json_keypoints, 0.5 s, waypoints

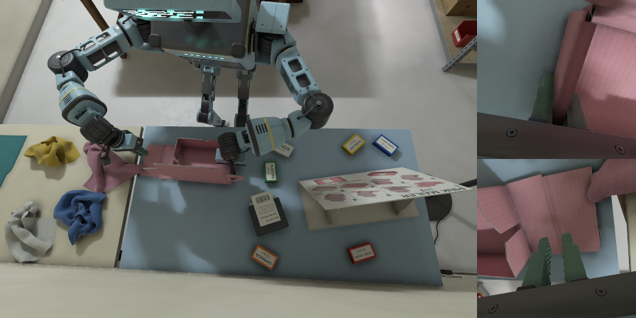R 553 -179 105, -3 31 -95, 8 -95 -31, 15. L 517 171 23, 1 -1 -100, 10 -100 1, 9. Base. Camera 810 310 980, -32 -12 -94, -20 98 -6
{"right": {"points": [556.8, -216.5, 219.1, 551.7, -162.8, 110.4, 554.6, -195.9, 99.6]}, "left": {"points": [515.6, 172.4, 143.2, 518.4, 156.8, 23.4, 515.5, 185.7, 23.0]}, "base": [0.0, 0.0, 0.000]}

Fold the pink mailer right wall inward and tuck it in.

{"right": {"points": [551.8, -139.4, 252.6, 544.7, -74.0, 141.6, 553.9, -166.9, 126.6]}, "left": {"points": [515.8, 176.2, 127.3, 516.8, 163.5, 7.2, 514.0, 190.1, 7.4]}}
